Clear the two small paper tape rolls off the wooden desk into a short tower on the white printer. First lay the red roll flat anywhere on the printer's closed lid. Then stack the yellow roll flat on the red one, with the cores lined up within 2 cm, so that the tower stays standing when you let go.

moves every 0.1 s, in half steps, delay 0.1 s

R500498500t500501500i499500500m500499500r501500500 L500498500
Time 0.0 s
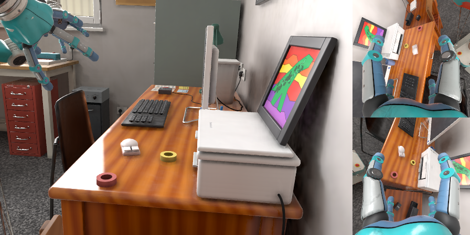C516 R448512396533560573591502458126t500427623i572500623m500572623r428500623e415541322 L404506525553555435422502438126t500573623i573500623m500427623r427500623e328527576

R510502501500500502500t500509500i491500500m500491500r509500500
R524510501499502506500t500512500i488500500m500488500r512500500
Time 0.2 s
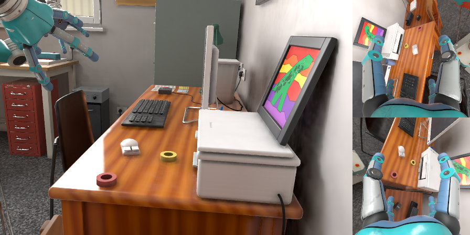C516 R448512397533560573591502458126t500428623i572500623m500572623r428500623e415541322 L404506525553555435422502438126t500573623i573500623m500427623r427500623e328528576

R539524507498506512500t500511500i489500500m500489500r511500500
R549540518498508516500t500508499i490500499m500490499r510500499 L498496498
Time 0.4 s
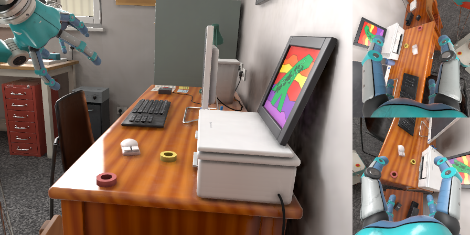C516 R451514397532562572590505457112t500437624i562500624m500562624r438500624e416541322 L404506525553555435422502438126t500573623i573500623m500427623r427500623e328528576

R550556530498508518500t500506500i496500500m500496500r504500500
R547570540497510523500t500505500i496500500m500496500r504500500
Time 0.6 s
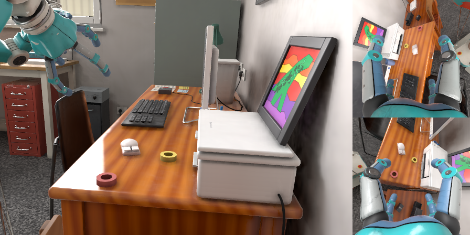C516 R457520399529564571588510454102t500442623i557500623m500557623r443500623e416540322 L404506525553555435422502438126t500573623i573500623m500427623r427500623e328528576

R538580548495512525500t500499501i492500501m500492501r508500501
R530584549495512523500t500513501i472500498m500472498r528500498
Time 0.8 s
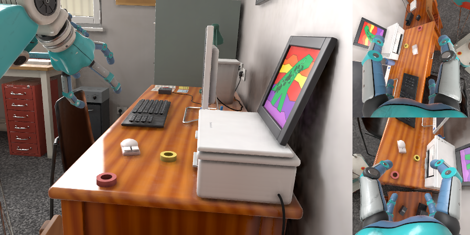C516 R462529404526568569585518450098t500445623i556500623m500556623r444500623e418540323 L404506525553555435422502438126t500573623i573500623m500427623r427500623e328528576

R520588550497510523500t500501500i499500500m500499500r501500500e515492504
R510588549497510525500t500515498i485500498m500485498r515500498
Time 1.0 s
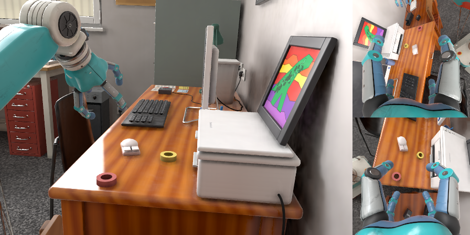C516 R465539410522571566581524447079t500450624i542500624m500542624r458500624e419540323 L404506525553555435422502438126t500573623i573500623m500427623r427500623e328528576

R498592549497512525500t500495499i514500500m500514500r486500500
R490592548497512525500
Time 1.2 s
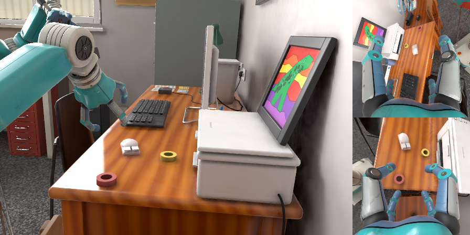C516 R466549415518574565576531443074t500454623i541500623m500541623r459500623e421538324 L404506525553555435422502438126t500573623i573500623m500427623r427500623e328527576

R483586540497510523500
R482580532497510521500
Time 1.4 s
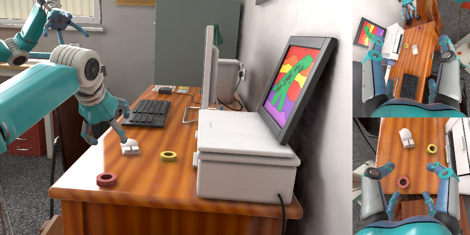C516 R464560420513576563571537440090t500448623i551500624m500551624r449500624e424539325 L404506525553555435422502438126t500573623i573500623m500427623r427500623e328528576

R487568522498508516500
R494554515497504510500
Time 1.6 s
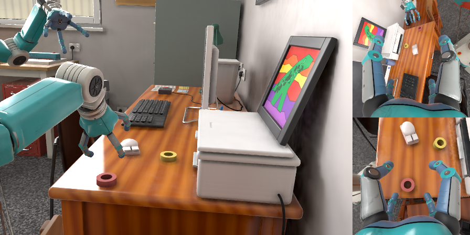C516 R462569423510578562566541437094t500446623i554500624m500554624r446500624e425541327 L404506525553555435422502438126t500573623i573500623m500427623r427500623e328528576

R499536508499502506500
R500518504
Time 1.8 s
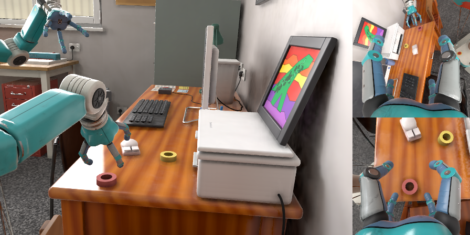C516 R462574425508579561564543436095t500446623i554500624m500554624r446500624e426543328 L404506525553555435422502438126t500573623i573500623m500427623r427500623e328528576

R500506500
hold
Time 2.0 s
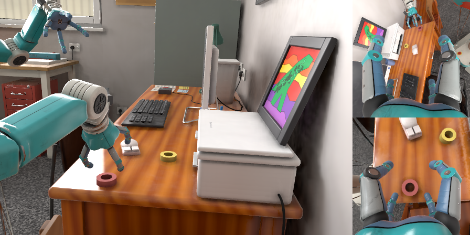C516 R462576425508579561563543436095t500446623i554500624m500554624r446500624e426544328 L404506525553555435422502438126t500573623i573500623m500427623r427500623e328528576

hold
hold
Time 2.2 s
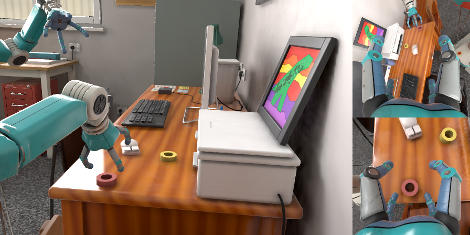C516 R462576425508579561563543436095t500446623i554500624m500554624r446500624e426544328 L404506525553555435422502438126t500573623i573500623m500427623r427500623e328528576

hold
hold
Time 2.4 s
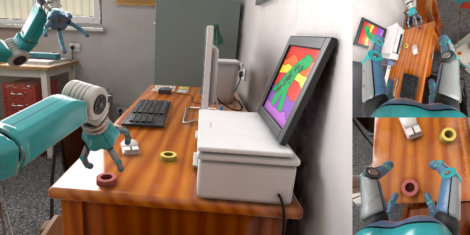C516 R462576425508579561563543436095t500446623i554500624m500554624r446500624e426544328 L404506525553555435422502438126t500573623i573500623m500427623r427500623e328528576

R498494498
hold
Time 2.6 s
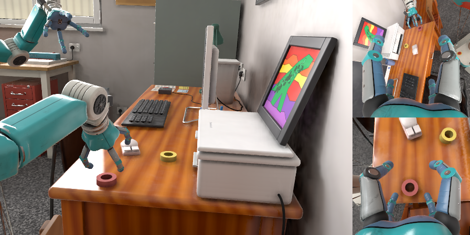C516 R462576425508579561563543436095t500446623i554500624m500554624r446500624e426544328 L404506525553555435422502438126t500573623i573500623m500427623r427500623e328528576

R500494498
hold
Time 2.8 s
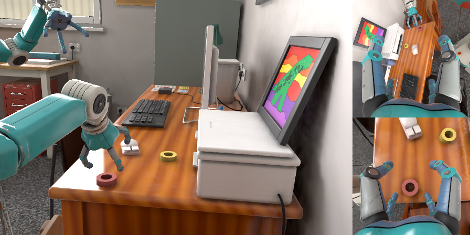C516 R462576425508579561563544436095t500446623i554500624m500554624r446500624e426544328 L404506525553555435422502438126t500573623i573500623m500427623r427500623e328528576

hold
R497518510
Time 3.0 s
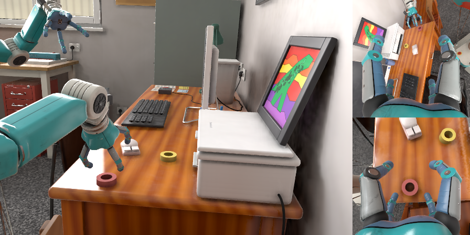C516 R462576425508579561563543436095t500446623i554500624m500554624r446500624e426544328 L404506525553555435422502438126t500573623i573500623m500427623r427500623e328528576

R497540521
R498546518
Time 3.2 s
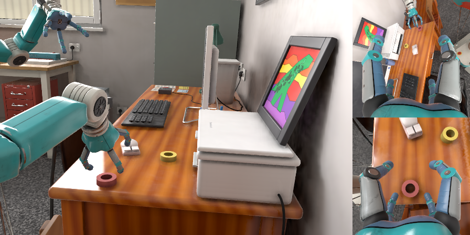C516 R461579426508579561563544436095t500446623i554500624m500554624r446500624e426545329 L404506525553555435422502438126t500573623i573500623m500427623r427500623e328528576

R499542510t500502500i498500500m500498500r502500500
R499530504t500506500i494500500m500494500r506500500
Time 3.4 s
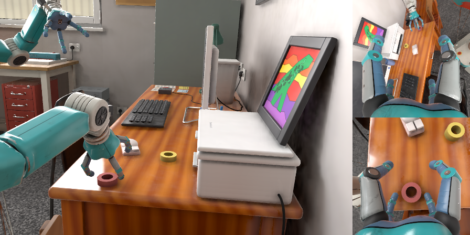C516 R461584428508579561563544436095t500446623i554500624m500554624r446500624e427548330 L404506525553555435422502438126t500573623i573500623m500427623r427500623e328528576

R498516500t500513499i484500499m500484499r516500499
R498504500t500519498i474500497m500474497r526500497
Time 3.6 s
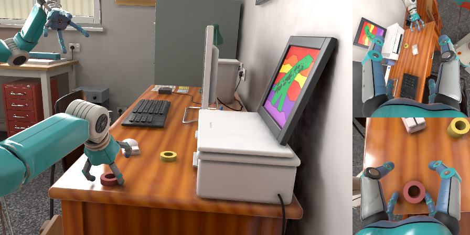C516 R461588429508579561563543436088t500450623i551500624m500551623r449500624e426550331 L404506525553555435422502438126t500573623i573500623m500427623r427500623e328528576

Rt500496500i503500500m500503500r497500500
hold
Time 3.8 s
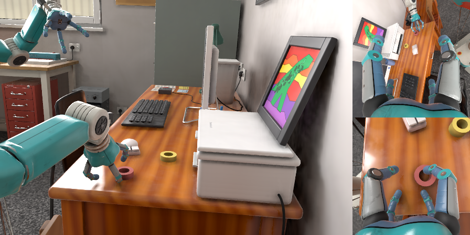C516 R461588429508579561563543436062t500461622i536500622m500536622r464500622e426550331 L404506525553555435422502438126t500573623i573500623m500427623r427500623e328528576

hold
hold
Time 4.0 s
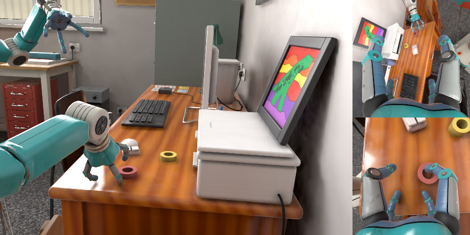C516 R461588429508579561563543436082t500451623i547500624m500546624r453500624e426550331 L404506525553555435422502438126t500573623i573500623m500427623r427500623e328528576

R502480500500506500500t500497500i504500500m500506500r494500500
R508462503500510500500t500497500i504500500m500508500r493500500
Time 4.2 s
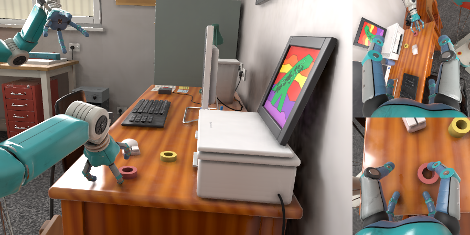C516 R461588429508579561563543435087t500448623i550500624m500549623r450500624e426550331 L404506525553555435422502438126t500573623i573500623m500427623r427500623e328528576

R524448515500516500500m500505500r496500500
R539446525500522500500m500502500
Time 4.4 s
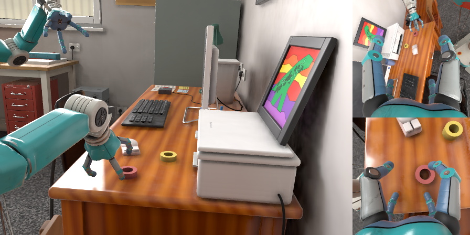C516 R463583429511579560560543433094t500447623i553500624m500554624r446500624e427549331 L404506525553555435422502438126t500573623i573500623m500427623r427500623e328528576

R544462529500520500500
R540480527500516500500
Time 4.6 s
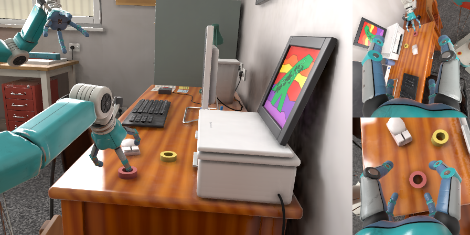C516 R468578433516579559554544428096t500446623i554500624m500555624r446500624e432548334 L404506525553555435422502438126t500573623i573500623m500427623r427500623e328528576

R527490519
R513494508
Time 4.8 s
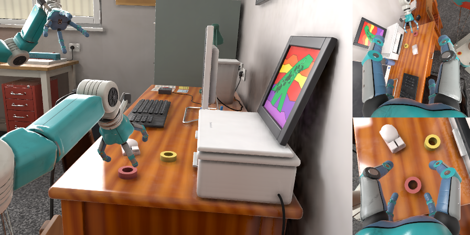C516 R472576436519579559550544425096t500446623i554500624m500555624r446500624e436549338 L404506525553555435422502438126t500573623i573500623m500427623r427500623e328528576

R504496501500502500500
hold
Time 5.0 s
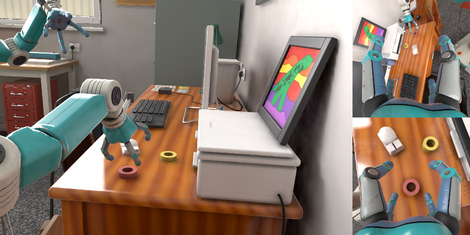C516 R473576436519579558550543425096t500446623i554500624m500555624r446500624e438549339 L404506525553555435422502438126t500573623i573500623m500427623r427500623e328528576

hold
R501518510
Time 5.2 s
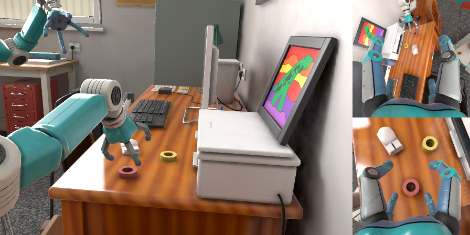C516 R473576436520579558549543424096t500446623i554500624m500555624r446500624e438549339 L404506525553555435422502438126t500573623i573500623m500427623r427500623e328528576

R506538519
R508544519
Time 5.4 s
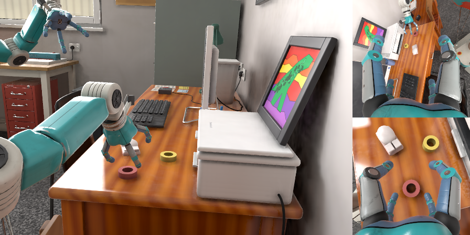C516 R473580438519579558549543425096t500446623i554500624m500555624r446500624e438550340 L404506525553555435422502438126t500573623i573500623m500427623r427500623e328528576

R503542512t500502500i498500500m500497500r503500500
R500528504t500506500i494500500m500494500r506500500
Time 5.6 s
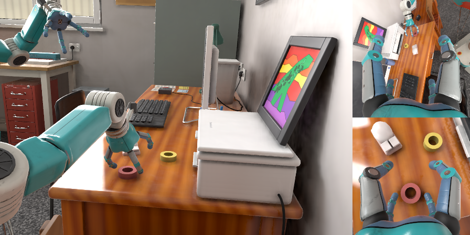C516 R474585440519579558549543425096t500446623i554500624m500555624r446500624e438553342 L404506525553555435422502438126t500573623i573500623m500427623r427500623e328528576

R500516500t500502500i498500500m500498500r502500500
Rt500506500i493500500m500493500r507500500
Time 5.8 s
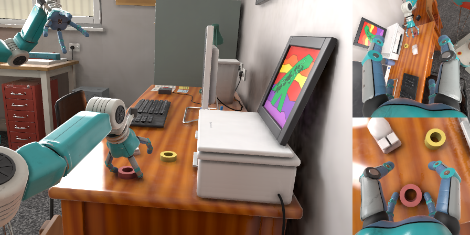C516 R475588440520579558549543425089t500449623i551500624m500551623r449500624e437555343 L404506525553555435422502438126t500573623i573500623m500427623r427500623e328528576

Rt500499500i501500500m500502500r499500500
Rr498500500
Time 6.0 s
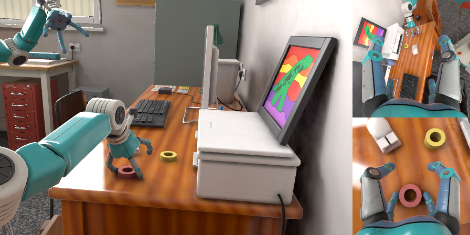C516 R475588440520579558549543425085t500451623i549500624m500549623r451500624e437555343 L404506525553555435422502438126t500573623i573500623m500427623r427500623e328527576

R498500500r496500500
Rt500502500i499500500m500501500r499500500
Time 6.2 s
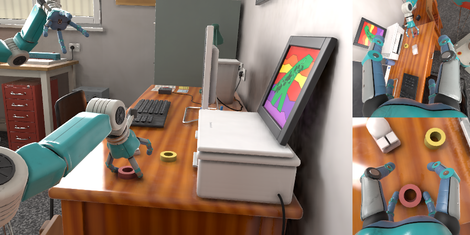C516 R475588440520579558549543425086t500449623i550500624m500549623r451500624e437555343 L404506525553555435422502438126t500573623i573500623m500427623r427500623e328528576

R496504499t500504500i494500500m500494500r505500500
R494506497t500508500i488500499m500488499r512500499
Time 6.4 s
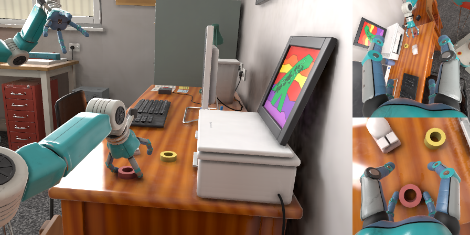C516 R475588440520579558549543425085t500450623i550500624m500549623r452500623e437555343 L404506525553555435422502438126t500573623i573500623m500427623r427500623e328528576

R496506497t500512499i482500498m500482498r518500498
R498504498t500513498i482500497m500482497r519500497
